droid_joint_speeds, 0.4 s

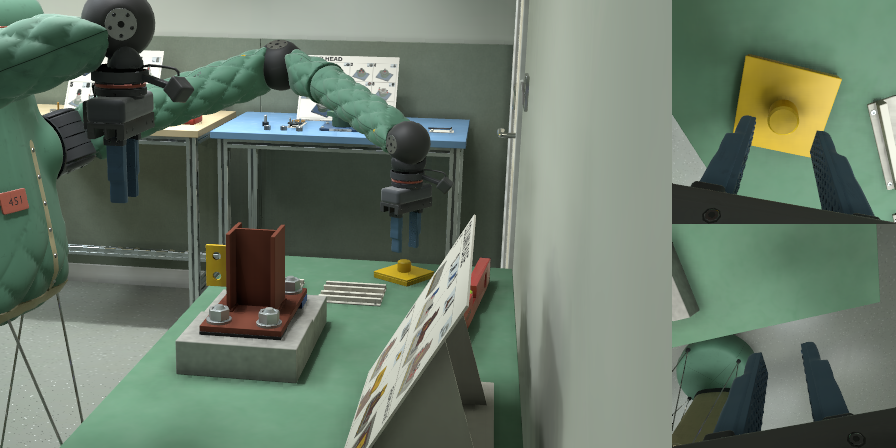R joints 125 71 -99 103 -73 111 25, 658 -520 335, 0 0 -100, 14 -99 0, 28. L joints 115 44 -122 94 -73 75 17, 841 292 73, 0 0 -100, -43 -90 0, 44. Torso joints 551. Camera 1267 -1611 602, -28 93 -24, 96 29 2

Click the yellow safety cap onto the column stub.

[0.00, 0.00, 0.00, 0.00, 0.00, 0.00, 0.00, 0.75, -0.08, 0.00, -0.01, 0.01, -0.06, -0.06, 0.00, 0.63, 0.000]
